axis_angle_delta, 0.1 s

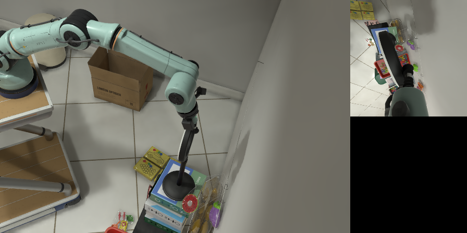R 767 -672 1152, 27 -26 -93, 66 -65 37, 40. Camera 330 -1200 2125, 33 50 -80, 89 -44 9

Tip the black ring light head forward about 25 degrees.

position: -0.2 0.3 0.1; rotation: -0.84 -0.54 0.00 1.4
